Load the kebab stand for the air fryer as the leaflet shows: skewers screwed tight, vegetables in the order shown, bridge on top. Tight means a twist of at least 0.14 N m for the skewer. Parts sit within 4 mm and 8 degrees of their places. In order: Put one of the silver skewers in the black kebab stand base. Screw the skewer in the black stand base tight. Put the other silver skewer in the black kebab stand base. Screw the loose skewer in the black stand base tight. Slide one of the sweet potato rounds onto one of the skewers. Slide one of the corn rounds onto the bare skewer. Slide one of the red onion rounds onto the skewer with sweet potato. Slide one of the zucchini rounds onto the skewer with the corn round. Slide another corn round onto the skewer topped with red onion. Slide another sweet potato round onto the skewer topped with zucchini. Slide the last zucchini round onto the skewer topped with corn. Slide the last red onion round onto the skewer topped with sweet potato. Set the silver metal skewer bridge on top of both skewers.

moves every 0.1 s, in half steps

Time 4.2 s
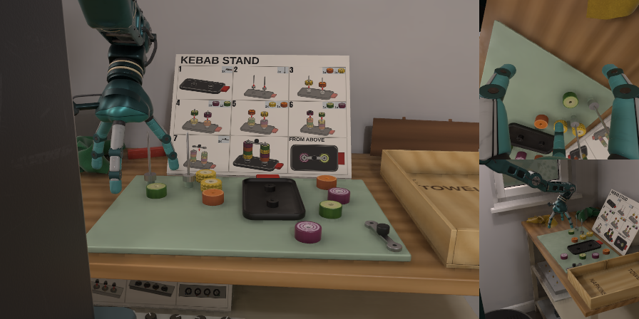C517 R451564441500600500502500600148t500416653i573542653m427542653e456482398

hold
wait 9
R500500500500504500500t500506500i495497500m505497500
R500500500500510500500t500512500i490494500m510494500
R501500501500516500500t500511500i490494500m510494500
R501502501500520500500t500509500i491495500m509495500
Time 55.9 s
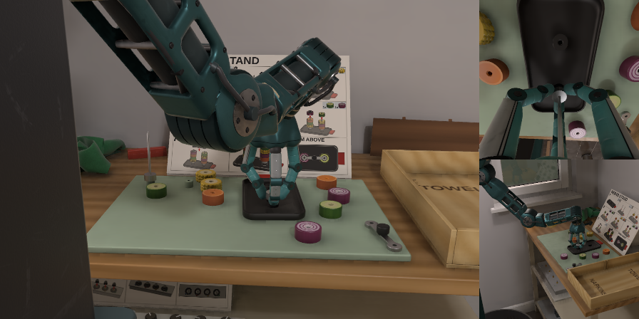C517 R516574438502600501588499452020t500482652i516509653m484509652e493525374

R500500500500558500500
R500500500501566501500
R500500500501566501500
R500500500501566501500
R500500500500564500500
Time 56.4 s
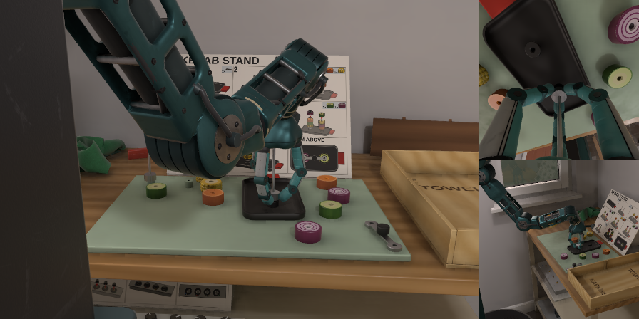C517 R516574438501600500547500412019t500482652i515509653m484509652e488531368

R500500500500564500500
R500500500500566500500
R500500500501552501500
R500500500501526501500
hold
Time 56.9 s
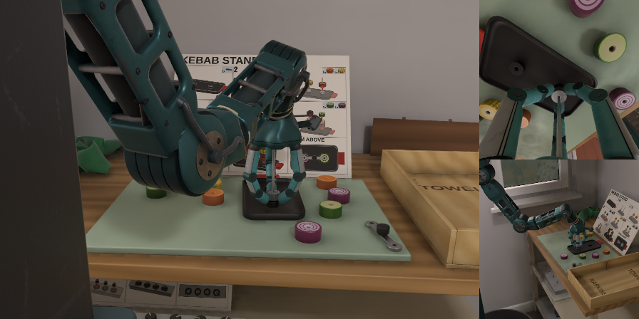C517 R516574437501600500503500400019t500482652i515509652m484509652e484534365

hold
R500500500500500500500t500507497i489494495m511494495
Rt500502499i496498498m504498498
Rt500499500i501500500m499500500
Rt500499500i501501500m499501500
Rt500498500i501501500m499501500
Rt500498500i502501500m498501500
Rt500497500i503502500m497502500
Rt500499500
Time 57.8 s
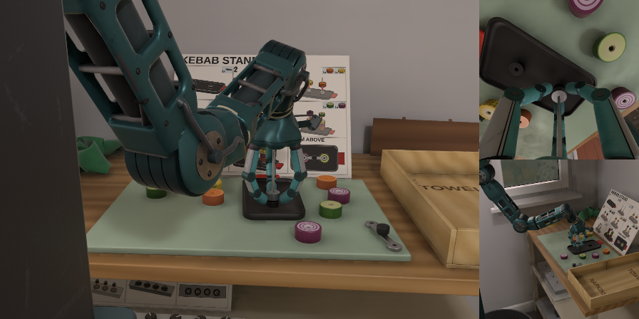C517 R516574437501600500503500400028t500478652i519511653m480511653e484534365

Rt500499500
Rt500499500
hold
hold
R500498500
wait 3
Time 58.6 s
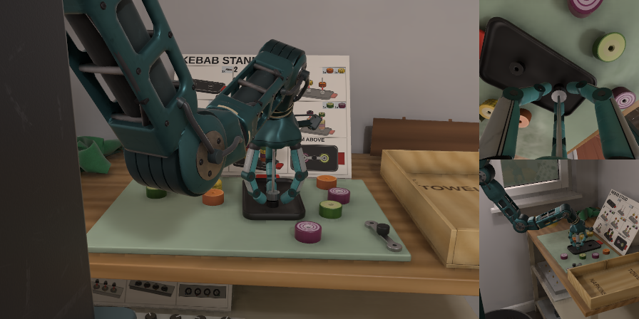C517 R516574437501600500503500400031t500476652i520512653m479512653e484534365

R500500500500486500500
R500500500500462500500
R501500499500442500500
R500500500500436500500
R500500500500434500500
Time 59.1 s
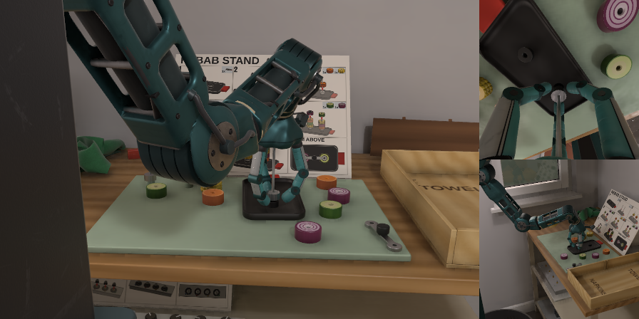C517 R516574437501600500542500409031t500476652i520512653m479512653e487532367

R501500501499434499500
R501500501499434499500
R499498501500436500500
R500498500500436500500
R500500500499450501500
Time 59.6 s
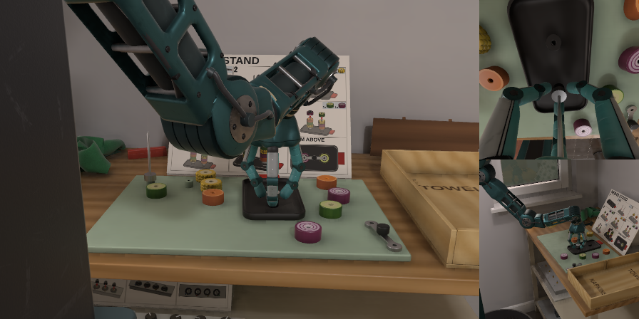C517 R516574438502600501585499447031t500476652i520512653m479512653e492526373

R500500500499474501500
R500500500500492500500
hold
R499500499
hold
hold
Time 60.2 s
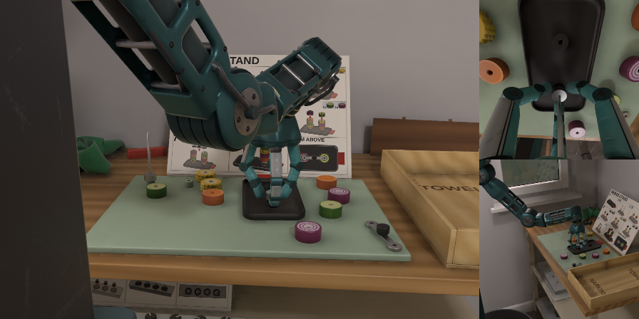C517 R516574438501600501588499453031t500476652i520512653m479512653e493524374

hold
Rt500504500i495497499m505497499
hold
Rt500504500i495497500m505497500
Rt500504500i500500501m504498500
Rt500501499i498499499m502499499
Rt500505498i492496496m507496497
Rt500507496i489494494m509495494
Rt500507497m509495495
hold
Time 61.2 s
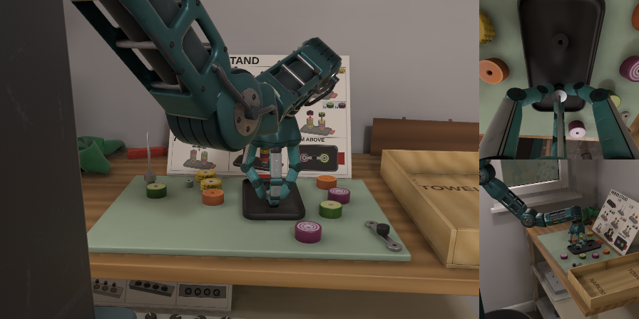C517 R516574438501600501588499453020t500481652i516509652m484509652e493524374

hold
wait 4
R500498500500514500500
R500498500500538500500
R500498500500558500500
R500498500500566500500
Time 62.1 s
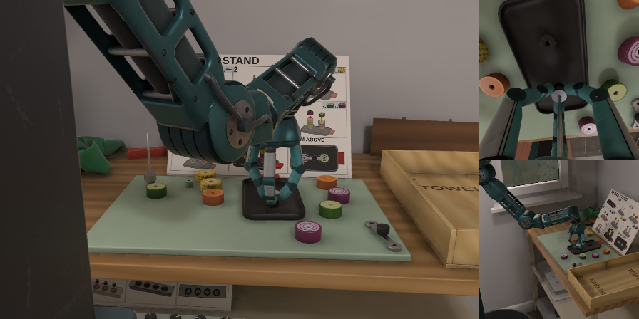C517 R516574437501600500571499429020t500481652i516509652m484509652e491527372

R500498500501566501500
R500500500501564501500
R500500500500564500500
R500498500500566500500
R500498500500566500500
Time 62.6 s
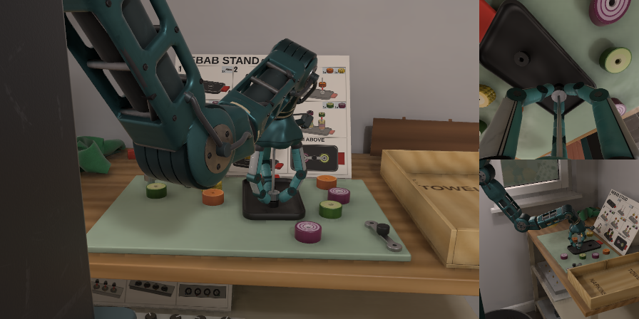C517 R516574437500600500520500402020t500481652i516509652m484509652e486533366

R499498501501552499500
R500498500501526499500
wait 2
R500500500500500500500t500505498i493496497m506496497
Rt500502499i498499499m502499499
Rt500499500i501500500m499500500
Rt500499500i501501500
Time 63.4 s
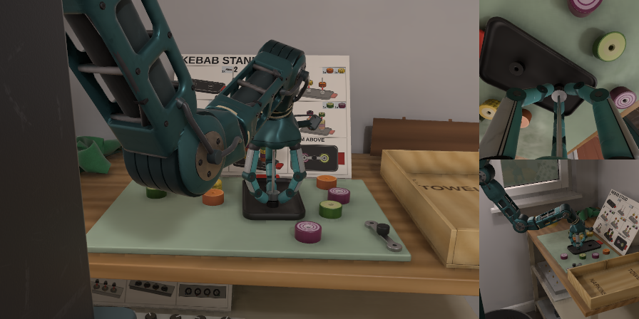C517 R516574437501600500503500400023t500480652i517510652m483510652e483534365

Rt500498500i501501500m499501500
Rt500497500i502501500m498501500
hold
Rt500499500i502501500
Rt500499500m498501500
hold
Ri501501500
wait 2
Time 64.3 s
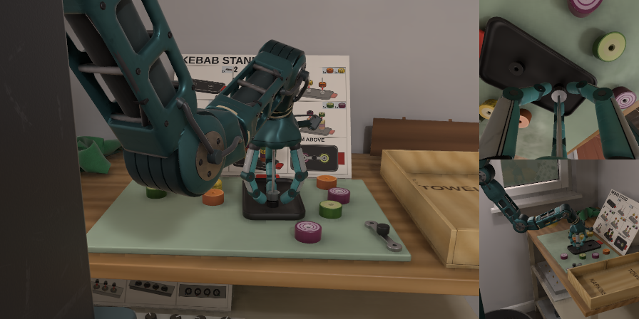C517 R516574437501600500503500400030t500477652i521512652m480512652e483534365

R500500500500486500500
R500500500500462500500
R500500500499442499500
R500500500499436499500
R501500499500434500500
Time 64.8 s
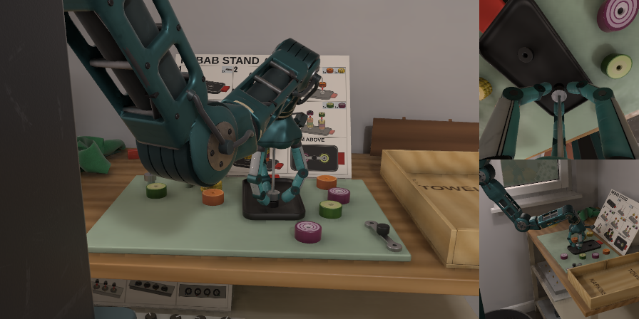C517 R516574437502600500542499409030t500477652i521512652m480512652e487532367

R503500500500434500500
R501500501500434500500
R500500500500436500500
R500500500499436501500
R499500501499448501500
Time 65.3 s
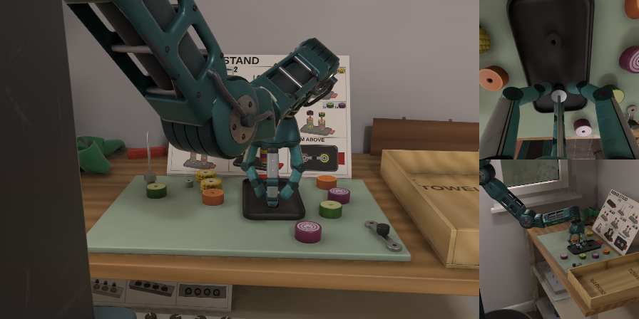C517 R516574438501600501585499447030t500477652i521512652m480512652e492526373

R499498501500474500500
hold
R500500500
hold
hold
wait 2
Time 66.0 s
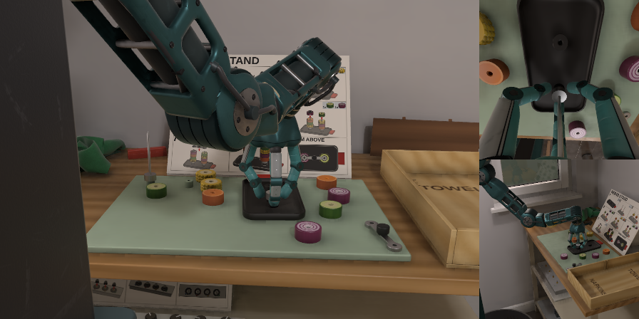C517 R516574438502600501588499452030t500477652i521512652m480512652e493524374

Rt500504500i496497500m504498500
hold
Rt500504500i496497500m504498500
Rt500504500i495497500m504498500
Rt500499500i499500500m501500500
Rt500503498i494497497m505497497
Rt500507497i489494494m510494495
Rt500511496i486492492m514492493
Rt500510496
hold
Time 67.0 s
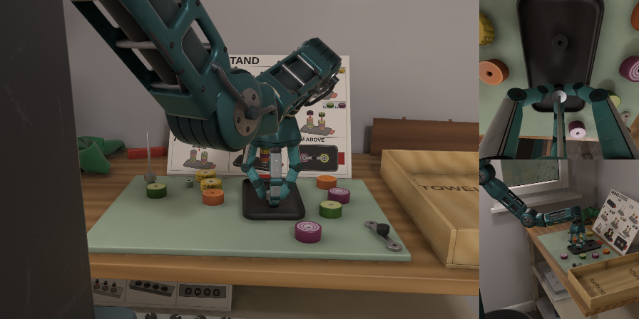C517 R516574438501600501588499452020t500482652i516509652m484509652e493524374

hold
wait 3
R500500500500514500500
R500500500500542500500
R500500500500564500500
R500500500500558500500
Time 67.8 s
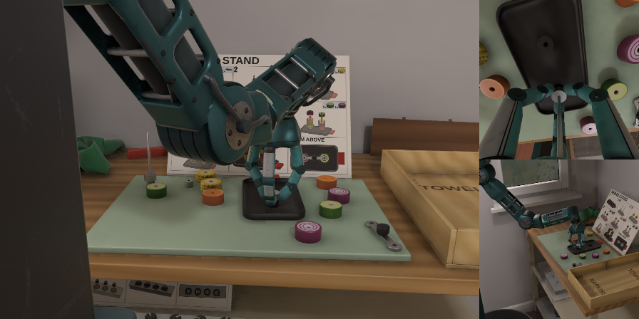C517 R516574438501600500569499427020t500482652i515509652m484509652e491528371

R500500500500530500500
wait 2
Rt500507497i490494495m510494495
Rt500502499i497498499m503498499
Rt500499500i501500500m499500500
Rt500499500i501501500m499501500
R500500500t500498500i501501500m499501500
Rt500498500i502501500m498501500
Rt500497500i502501500m498501500
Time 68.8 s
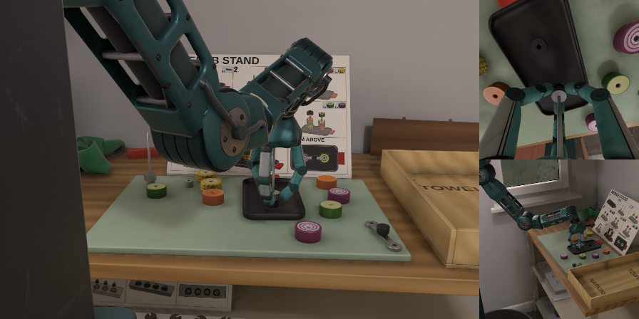C517 R516574438501600500563499423026t500479652i518510653m482511652e490529370

Rt500498500i503501500
Rm498501500
Rt500499500
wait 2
Rt500502500i497498500m502499500
Rt500504500i495497500m504498500
Rt500504500m504498500
Rt500504500i495497500m504497500
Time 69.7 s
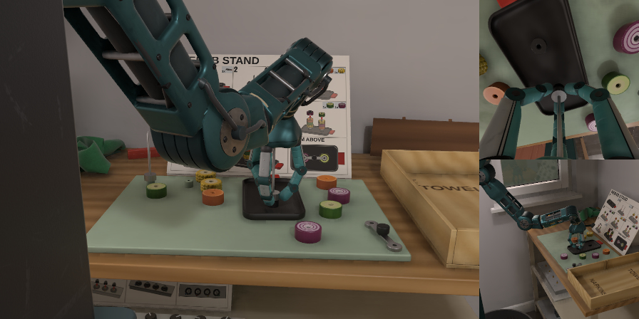C517 R516574438502600500563499423023t500480652i517510653m482510653e490529370

Rt500504500i499500499m505497500
Rt500502499i496498498m503498498
Rt500505497i491495495m508495495
Rt500507496i489493494m510494494
hold
Ri490494495
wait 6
R500498500501508501500
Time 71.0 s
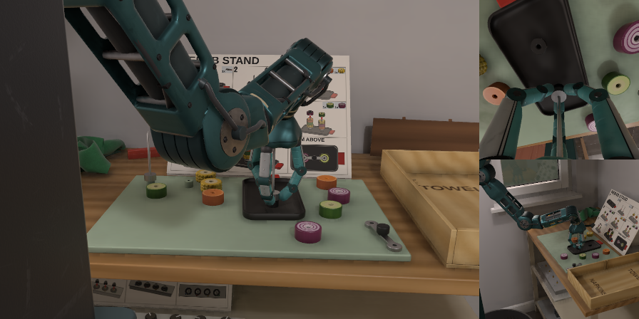C517 R516574438501600500563499422020t500481652i516509652m484509652e490529370

R500498500501520501500
R500500500500530500500
R500500500500532500500
R500498500501532499500
R500500500501532499500
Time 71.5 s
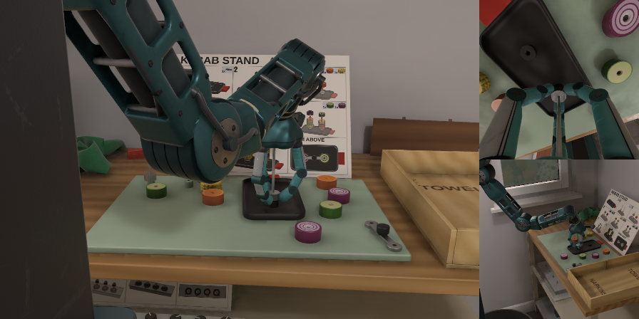C517 R516574437501600500541500409020t500481652i515509652m484509652e488531368

R500500500500534500500
R500498500500534500500
R499500501500532500500
R499500501501524499500
R500498500500514500500
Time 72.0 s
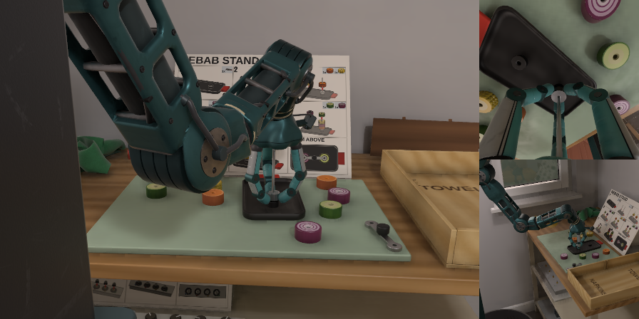C517 R516574437501600500517500401020t500481652i515509652m484509652e485534366

R500498500500504500500t500508497i488493494m511493494
Rt500506497i490494495m509495495
hold
R500500500500500500500t500503499i495497498m505497498
Rt500501500i499500500m500500501
Rt500499500i501500500m499500500
Rt500499500i501501500m499501500
Rt500498499i502501499m498501499
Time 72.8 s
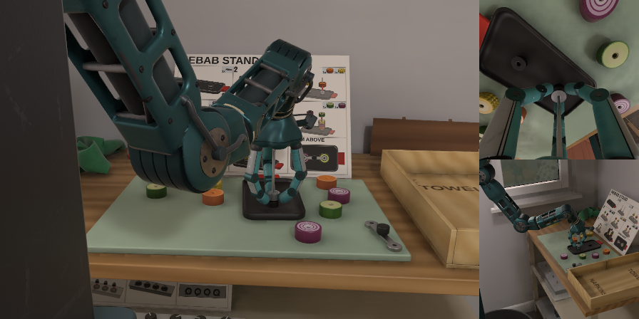C517 R516574437501600500516500401024t500479652i517510653m482510653e485534366

Rt500497500i502501500m498501500
Ri502501500m498501500
Ri503502500m498501500
Rm498501500
Rt500499500
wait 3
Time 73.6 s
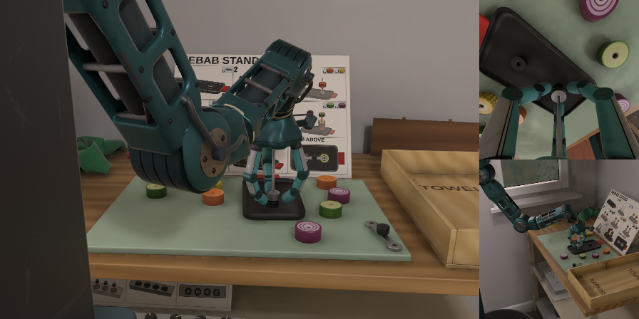C517 R516574437501600500516500401031t500476652i521512652m479512652e485534366

R500500500500488500500
R500500500500468500500
R500500500500452500500
R500500500499446501500
R500500500499446501500
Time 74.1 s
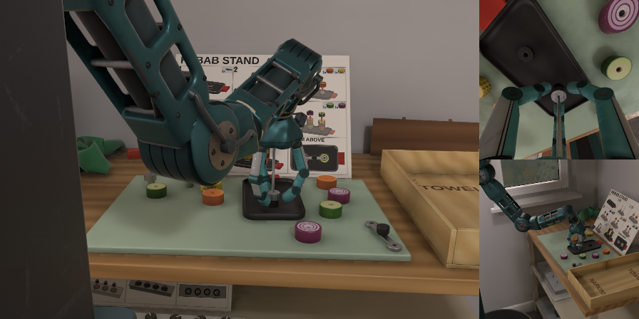C517 R516574437501600500543499410031t500476652i521512652m479512652e488531368

R501500501500446500500
R500500500500446500500
R499500501499446499500
R499500501497446500500
R499500501499458501500
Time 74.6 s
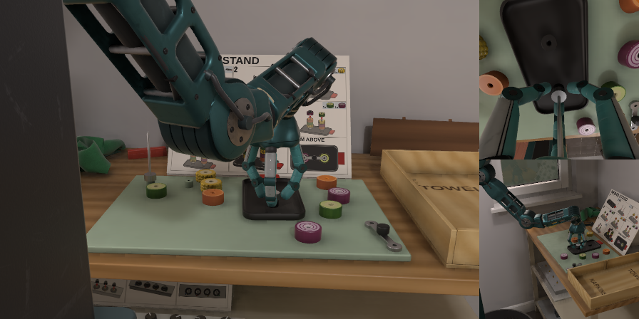C517 R516574438502600500580498440031t500476652i521512652m479512652e492526373

R500500500500478500500
R501500499500494500500
hold
hold
hold
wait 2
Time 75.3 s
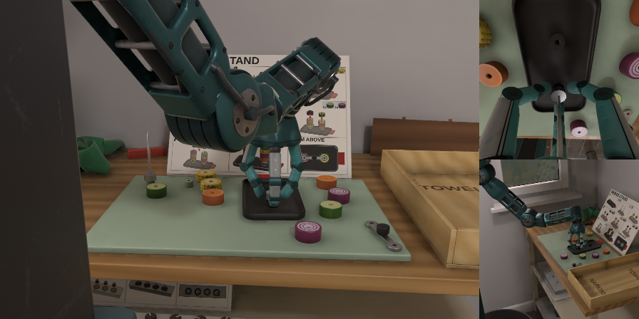C517 R516574438502600500586498449031t500476652i521512652m479512652e493525374

Rt500504500i496498500m504498500
hold
Ri496498500m504498500
Rt500504500i496498500m504498500
Rt500499500i496498500m504498500
Ri498499500m500500499
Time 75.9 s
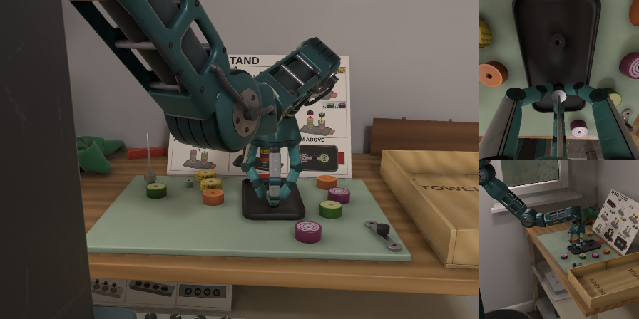C517 R516574438502600500586498448023t500479652i516509653m483510653e493525374

Rt500504498i495497497m505497497
Rt500509497i490494495m510494495
hold
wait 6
R500500500500518500500
R500500500500548500500
